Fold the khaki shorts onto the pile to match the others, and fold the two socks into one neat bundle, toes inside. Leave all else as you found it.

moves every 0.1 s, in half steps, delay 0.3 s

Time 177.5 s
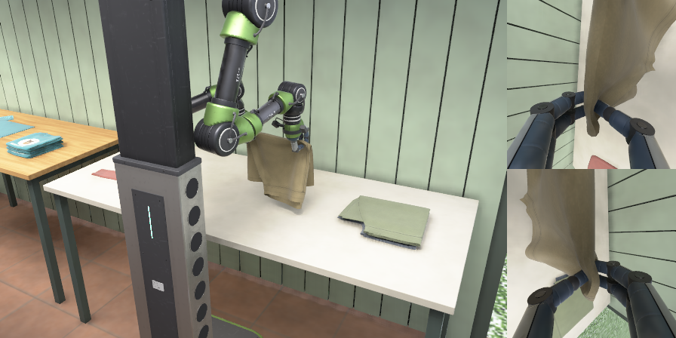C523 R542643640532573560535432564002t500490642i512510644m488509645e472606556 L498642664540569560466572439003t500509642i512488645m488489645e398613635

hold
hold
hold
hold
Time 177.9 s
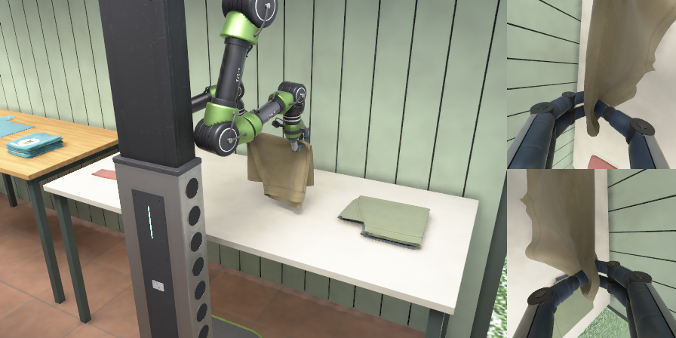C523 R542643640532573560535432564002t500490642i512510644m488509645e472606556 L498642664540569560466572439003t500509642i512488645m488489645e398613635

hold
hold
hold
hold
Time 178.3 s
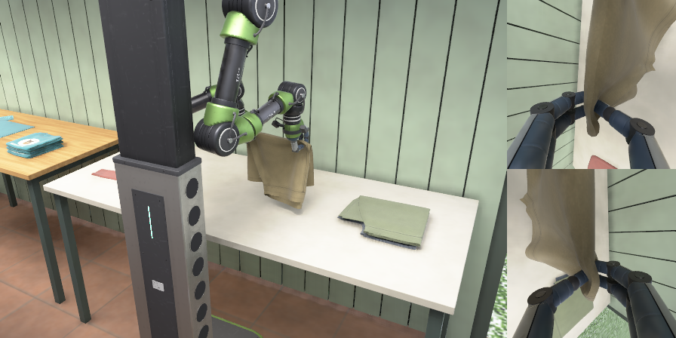C523 R542643640532573560535432564002t500490642i512510644m488509645e472606556 L498642664540569560466572439003t500509642i512488645m488489645e398613635

hold
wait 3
B500499500
B499494500
B499486500
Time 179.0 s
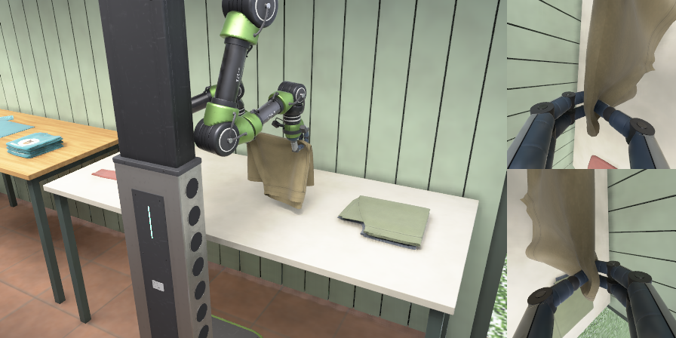C523 R542643640532573560535432564002t500490642i512510644m488509645e472606556 L498642664540569560466572439003t500509642i512488645m488489645e398613635

B498477500
B497469500
B496460500
B495453500
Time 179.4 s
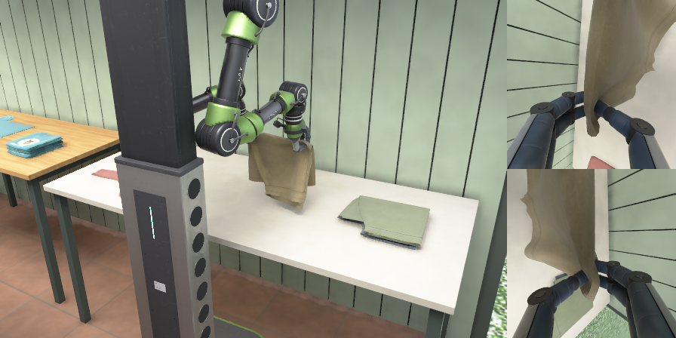C523 R544643639533573560534432564002t500490642i512510644m488509645e474606555 L500642663540569560467572439003t500509642i512488645m488489645e400613633

B494447500
B494443499
B494439499
B494436500
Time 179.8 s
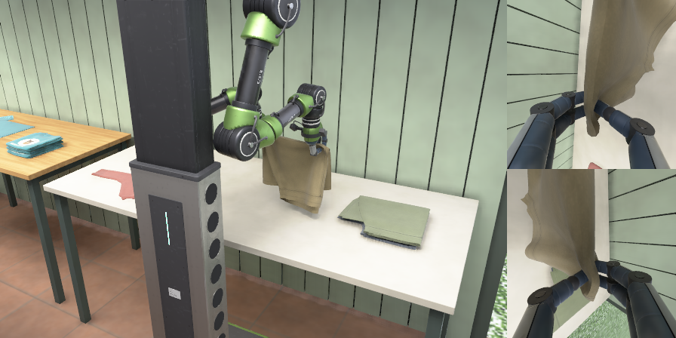C523 R557643630532573560535432564002t500490642i512510644m488509645e487606546 L513642654540569560467572439003t500509642i512488645m488489645e414613625

B494435500
B494435500
B493436500
B493438500
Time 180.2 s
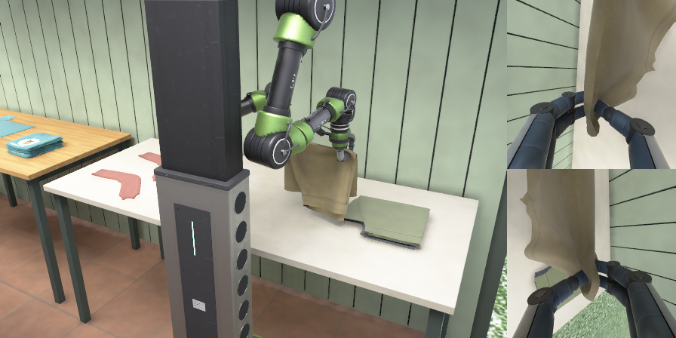C523 R582643614532573560535432564002t500490642i512510644m488509645e509606532 L537642638540569560467572439003t500509642i512488645m488489645e435613610

B494442499
L494498500 B495446499
B496452500
B496459500
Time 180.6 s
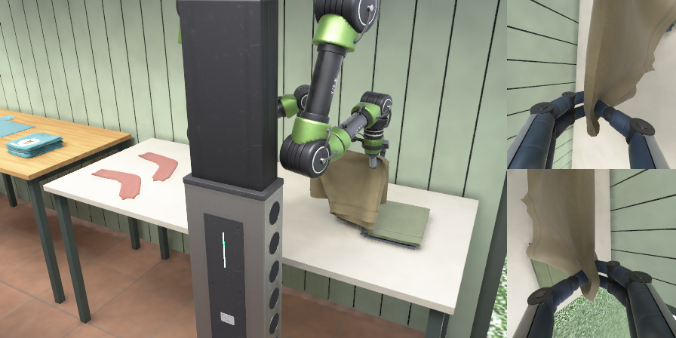C523 R602643601532573560535432564002t500490642i512510644m488509645e531606517 L557642625540569560466572439003t500509642i512488645m488489645e457613595

B497467500
B497476500
B498485500
B499493500
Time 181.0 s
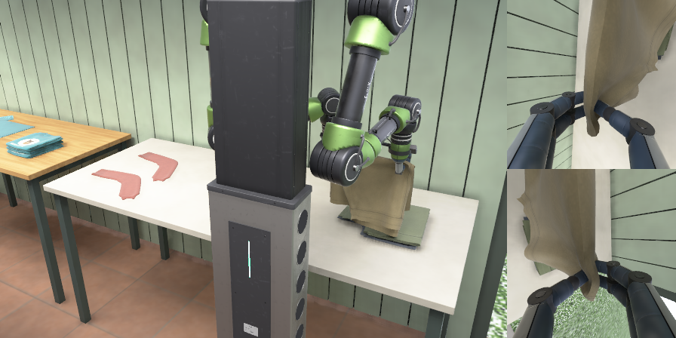C523 R619643589532573560535432564002t500490642i512510644m488509645e549606505 L575642613540569560466572439003t500509642i512488645m488489645e474613584

hold
hold
hold
hold
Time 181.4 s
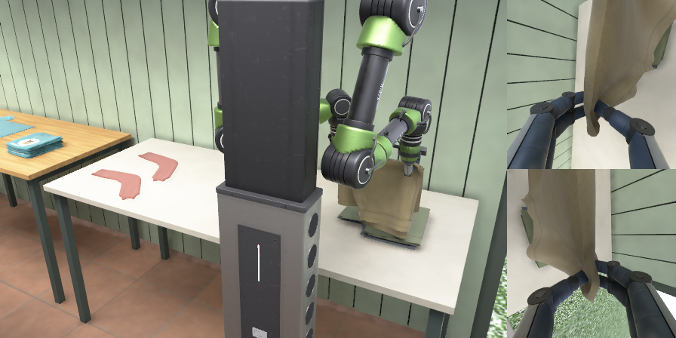C523 R625643585532573560535432564002t500490642i512510644m488509645e555606501 L580642609540569560466572439003t500509642i512488645m488489645e480613580

hold
hold
hold
hold
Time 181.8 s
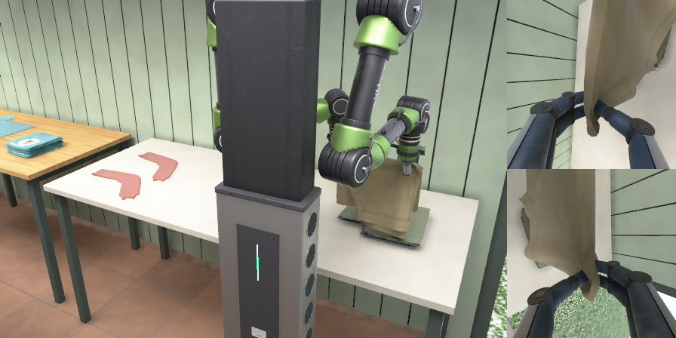C523 R625643585532573560535432564002t500490642i512510644m488509645e555606501 L580642609540569560466572439003t500509642i512488645m488489645e481613580

hold
hold
hold
hold
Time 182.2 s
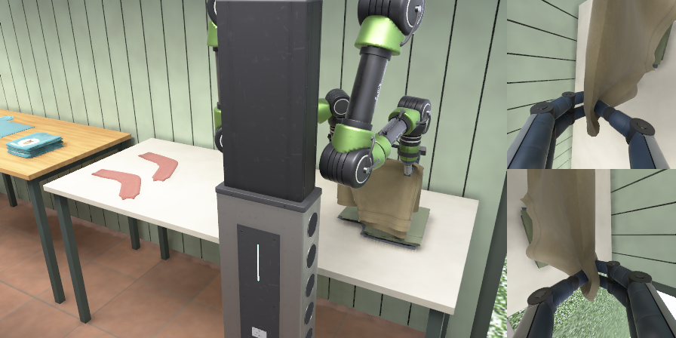C523 R625643585532573560535432564002t500490642i512510644m488509645e555606501 L580642609540569560466572439003t500509642i512488645m488489645e481613580

hold
hold
hold
hold
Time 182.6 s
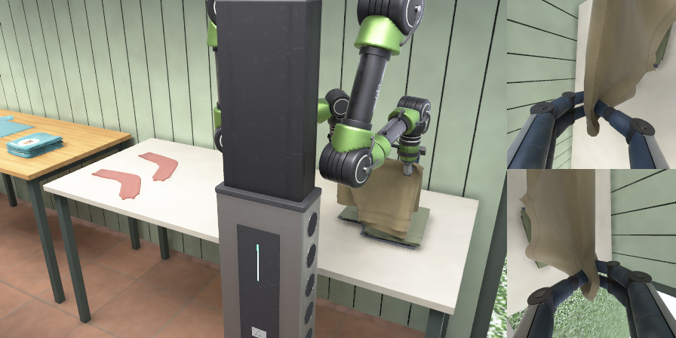C523 R625643585532573560535432564002t500490642i512510644m488509645e555606501 L580642609540569560466572439003t500509642i512488645m488489645e481613580

hold
hold
hold
hold
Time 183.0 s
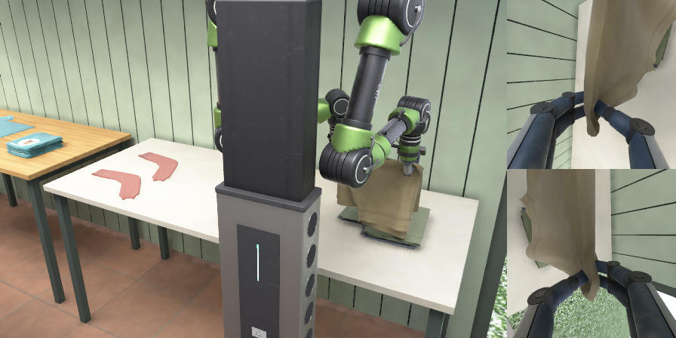C523 R625643585532573560535432564002t500490642i512510644m488509645e555606501 L580642609540569560466572439003t500509642i512488645m488489645e481613580

hold
hold
hold
hold
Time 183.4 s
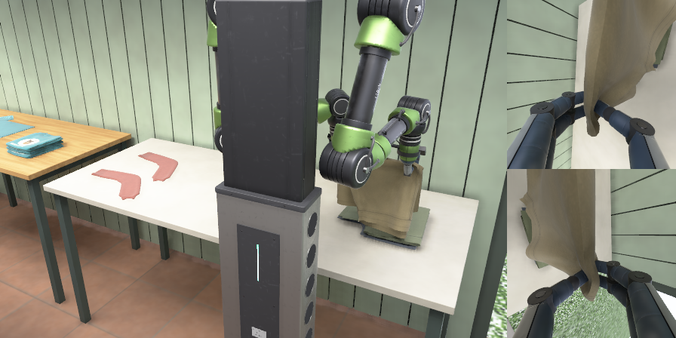C523 R625643585532573560535432564002t500490642i512510644m488509645e555606501 L580642609540569560466572439003t500509642i512488645m488489645e481613580

hold
hold
hold
R504498500 L504502500
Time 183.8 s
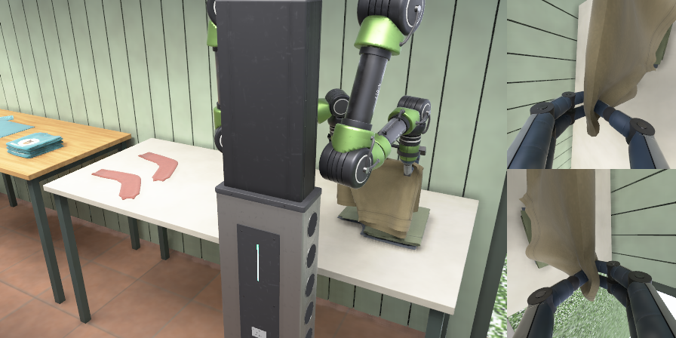C523 R625643585532573560535432564002t500490642i512510644m488509645e555606501 L580642609540569560466572439003t500509642i512488645m488489645e481613580

R510496501 L510504501498498498500
R516498505 L518504505
R521498507 L520502505496498500500
R521500507 L520500505
R516500503 L516500505
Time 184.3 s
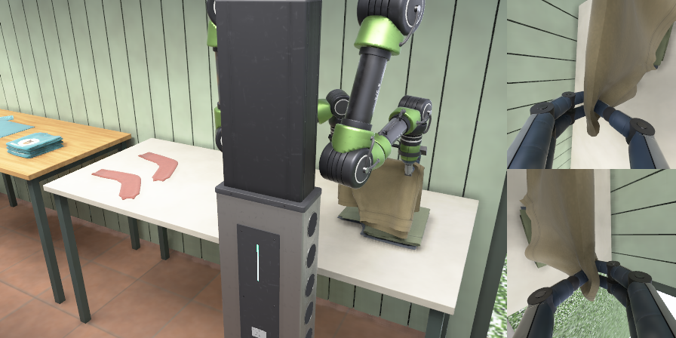C523 R626643585532573560535432564002t500490642i512510644m488509645e555606502 L581643609540569560467572439003t500509642i512488645m488489645e481613580

R510500501 L510498503
hold
hold
hold
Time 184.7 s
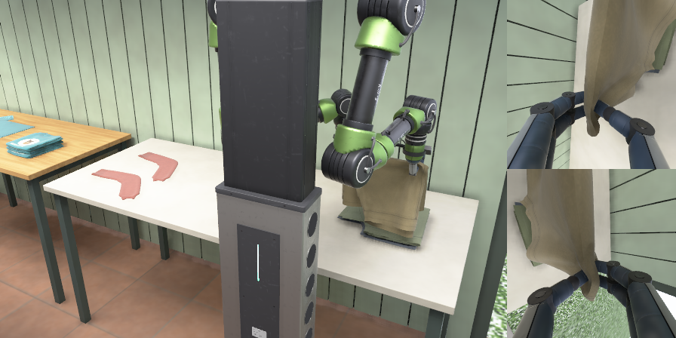C523 R630643586532573560535432564002t500490642i512510644m488509645e556608505 L585643611539571559467571438003t500509642i512488645m488489645e486613580

hold
hold
R496498498 L498498498
R496496496 L498498496
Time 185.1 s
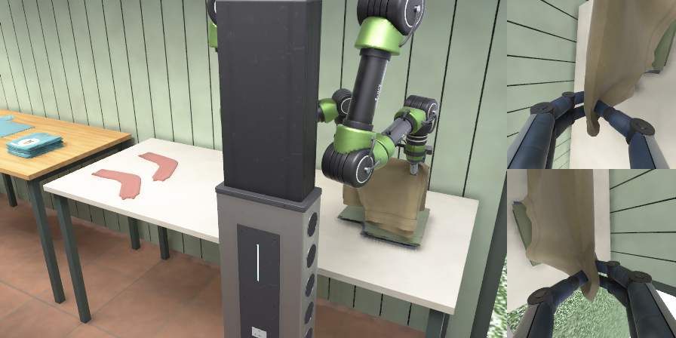C523 R630643586532573560535432564002t500490642i512510644m488509645e557608506 L585643611540571559467571438003t500509642i512488645m488489645e486613580

hold
hold
hold
hold
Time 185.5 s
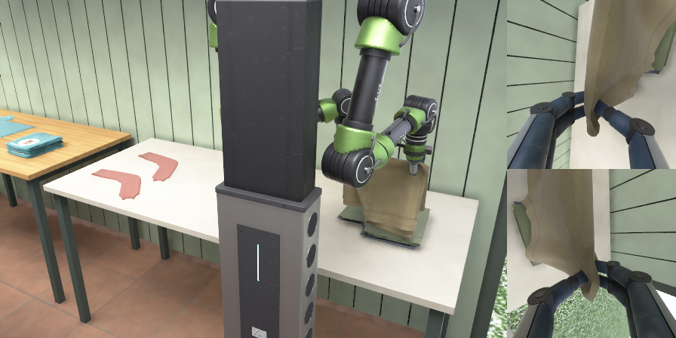C523 R630643586532573560535432564002t500490642i512510644m488509645e557608506 L586643611540571559467571438003t500509642i512488645m488489645e486613580

R498500500 L498500500
R498510500e502512500 L498510500e500512500
R498524500e502526500 L498524498e500526500
R498534498e502538500 L496536498e500538500
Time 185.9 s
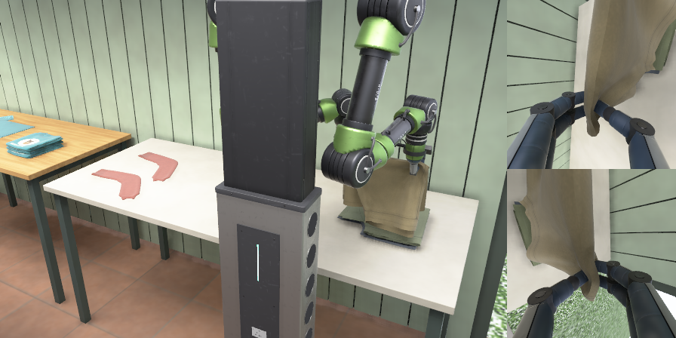C523 R630643586532573560535432564002t500490642i512510644m488509645e557608506 L585643610540570559467571438003t500509642i512488645m488489645e486613580

R498532498e500536500 L498532498e500536500
R498520498e500524500 L498520500e500524500
hold
hold
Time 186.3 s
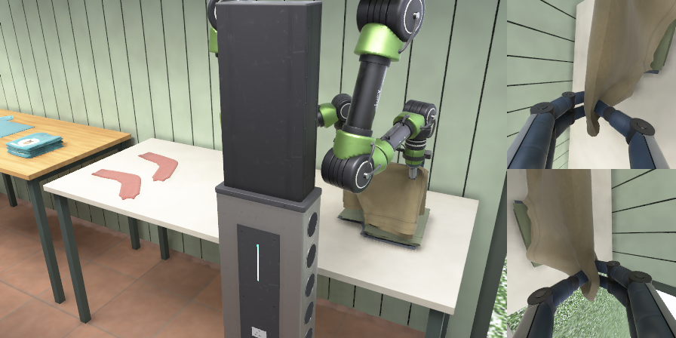C523 R630648586532573560535432564002t500490642i512510644m488509645e557611506 L585648610539571559467571438003t500509642i512488645m488489645e486617580

hold
hold
hold
hold
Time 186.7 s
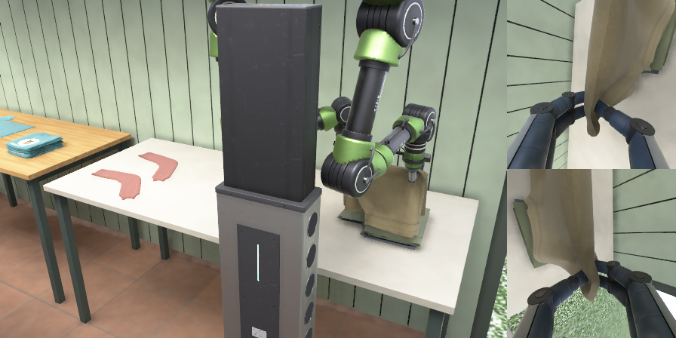C523 R630649586532573560535432564002t500490642i512510644m488509645e557614506 L585649610540570559467571438003t500509642i512488645m488489645e486620580

hold
hold
hold
hold
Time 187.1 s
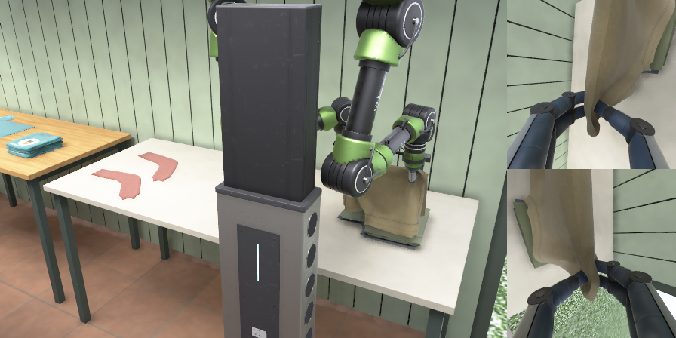C523 R630649586532573560535432564002t500490642i512510644m488509645e557614506 L585649610540570559467571438003t500509642i512488645m488489645e486620580

hold
hold
R500504500498498500500 L496504496
R502512502 L496510496498500500500
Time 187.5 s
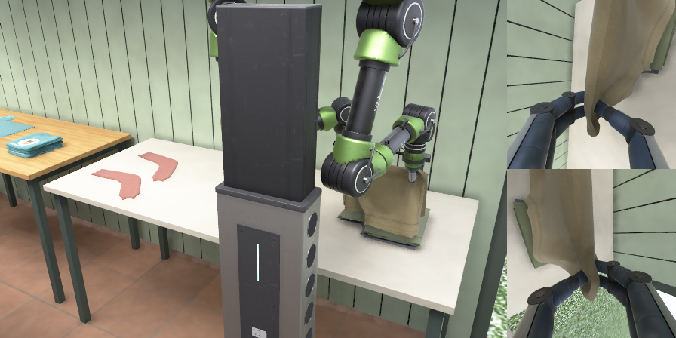C523 R630649586532573560535432564002t500490642i512510644m488509645e557614506 L585649610540570559467571438003t500509642i512488645m488489645e486620580

R502520502498498500500 L496518496
R500526500498500500500 L498524498496500502500
R500532500498500502500 L498532500496500502500
R500536500496500502500 L500536500496500502500
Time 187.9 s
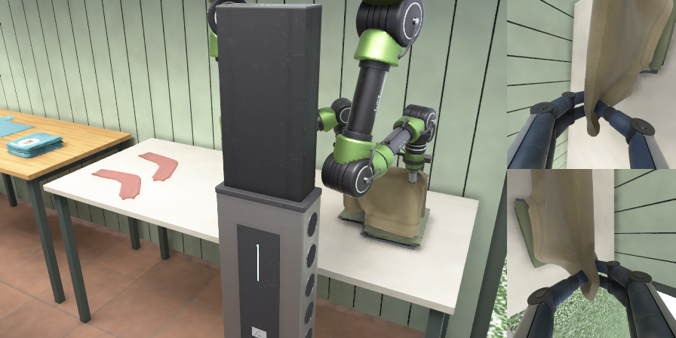C523 R630650586532574560534432565002t500490642i512510644m488509645e557614506 L585650610539571559467571437003t500509642i512488645m488489645e486620580

R498538502496500502500 L500540502494500502500
R498538504496500500500 L502538504494500502500
R503534514496500502500 L507532514494500502500
R512530523496500502500 L511528521494500502500
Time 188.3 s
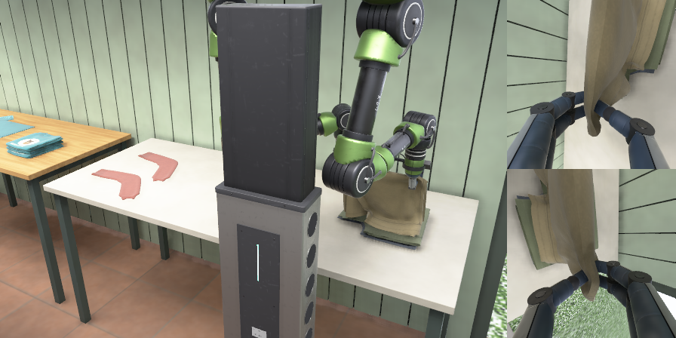C523 R631657587531575558535434566002t500490642i512510644m488509645e558615507 L585657610538573557466568436003t500509642i512488645m488489645e486620580

R519526537496500502500 L518526535494498504500t500481490
R523526543494500502500 L523524543494498504500
R523524547494500502500 L523522547494498504500
R523522545494500502500 L523522545494500504500
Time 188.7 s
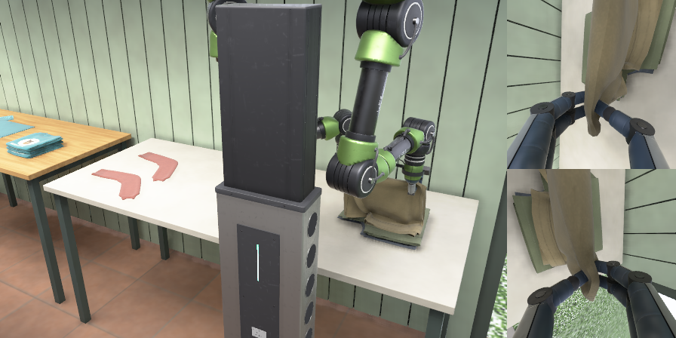C523 R632663590530577557536436568002t500490642i512510644m488509645e560616508 L587663613537576554464565433003t500509642i512488645m488489645e488620581

R519522543494500502500 L519524543494500504500
R517522539494500502500 L519524541494498504500
R517526537494500502500 L517526539494498504500
R518528535492500505500 L517528537494498506500
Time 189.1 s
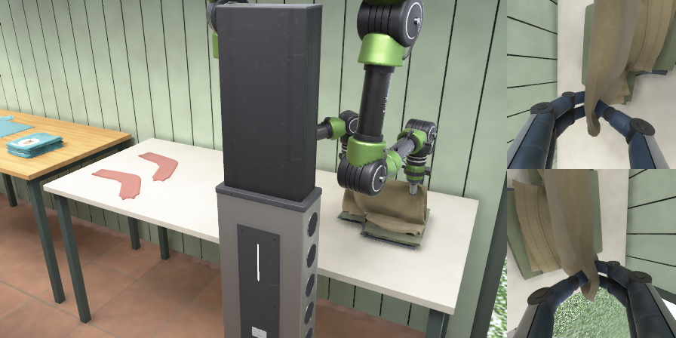C523 R636668598529579554537439570002t500490642i512510644m488509645e568618515 L591667621534579552463562431003t500509642i512488645m488489645e494619583

R518528535492500505500 L519528537492498507500
R518528535492500505500 L519528537492498507500
R516528535492500505500 L519528537492498507500
R517528537492498505500 L516528535494498504500
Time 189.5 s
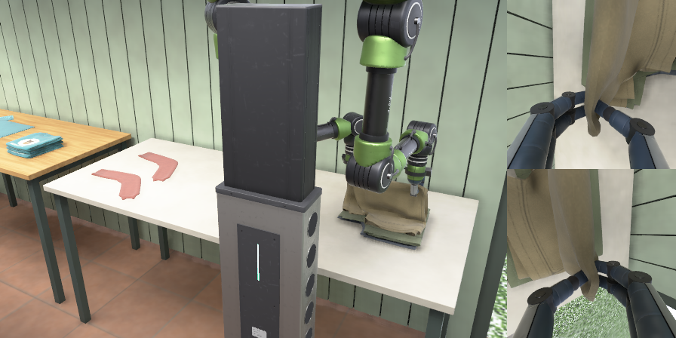C523 R639673605527582550538443572002t500490642i512510644m488509645e575620522 L595673628530582549461558428003t500509642i512488645m488489645e501618586

R516528535492498505500 L516526535492498505500
R516528535492500505500 L516526533492498505500
R514526531492500505500 L516524531492500507500
R514522529492500503500 L512522527494500506500
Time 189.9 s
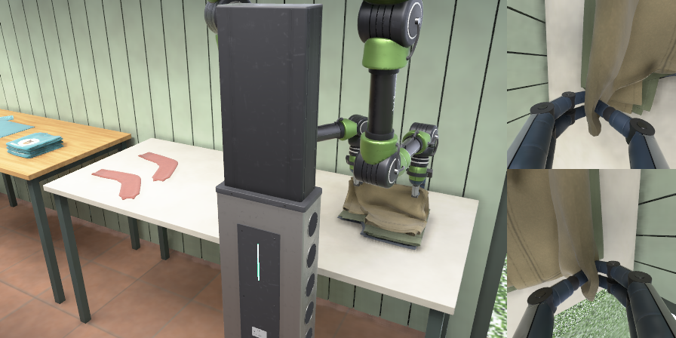C523 R643678611524585546540448575002t500490642i512510644m488509644e581620530 L598678635527585546460553425003t500509642i512488645m488489645e509615590

R512518523492500503500 L510518523494500504500
R509514519494500502500i500485494 L507514520494498502500
R505510514496500502500 L505510514
R503506510 L503506510496500502500
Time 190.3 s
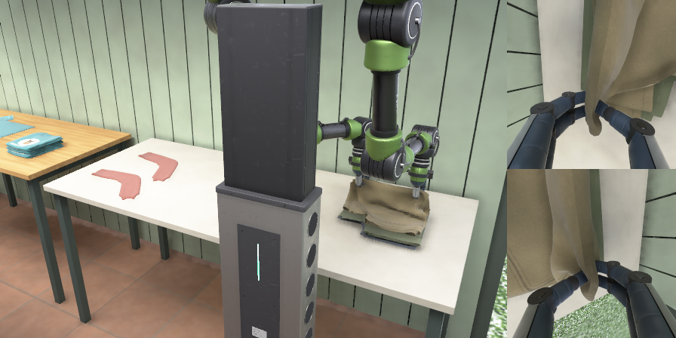C523 R646683616522588543541452577002t500490642i512510644m488509644e587619538 L601682640524587543459549423003t500509642i512489645m488489645e517612595

R500502506498500500500 L500504504
hold
hold
hold
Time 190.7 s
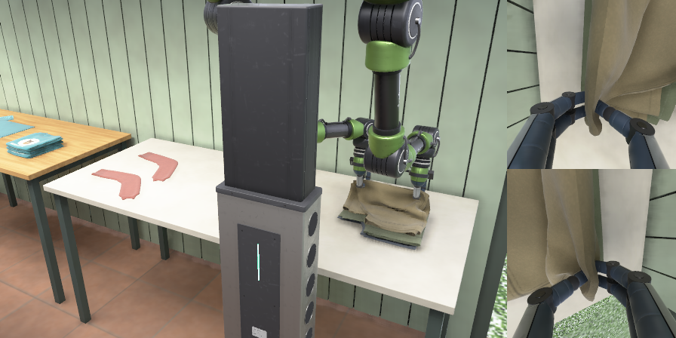C523 R647685619521589540542455579002t500490642i512509644m488509644e590618542 L602685643522589540458546421003t500509642i512489645m488490645e521610598

hold
R500500504 L498504504
R505504508498500502500 L501508512498498500500
R507508516496500502500 L503514520496498502500
R509512519494500502500 L508516524494500502500
R510514523494500502500 L510516523494500502500
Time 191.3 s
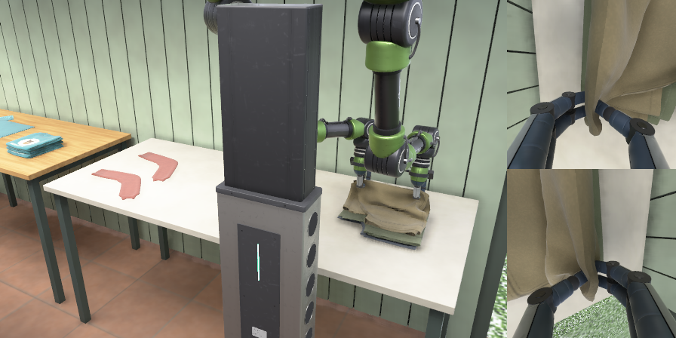C523 R647686620521589539542455579002t500490642i512509644m488509644e591618543 L603685643521589540458545421003t500509642i512489645m488490645e522609598

R510514523494500502500 L510514523494500502500
R507512520496500502500 L507512520
R505510516496500502500 L507508516496500502500
R503506508 L503506508
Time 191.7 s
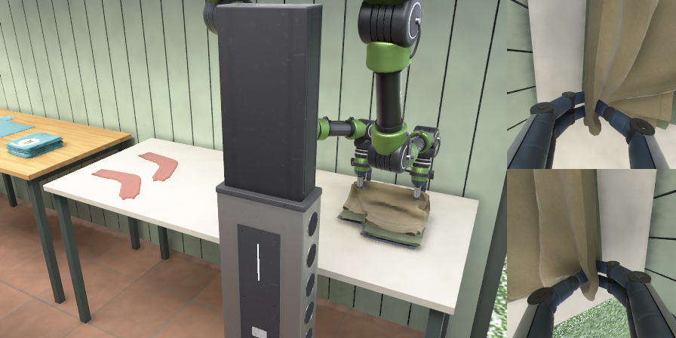C523 R649688623520591537542458580002t500490642i512509644m488509644e594617548 L604688647520591537457542420003t500509642i512489645m488490645e526606602

hold
hold
hold
hold
